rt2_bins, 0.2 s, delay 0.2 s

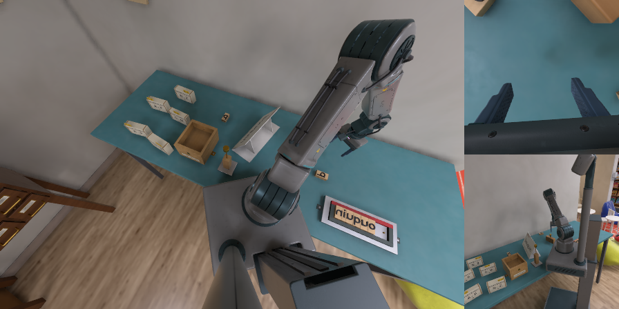R 245 -453 79, 0 0 -100, 96 26 0, 76. Base. Head -12 63. Camera -15 137 747, 44 -9 -89, -21 -98 0

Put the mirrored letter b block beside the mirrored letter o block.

0 174 125 124 128 127 158 79 128 128 128 128 128
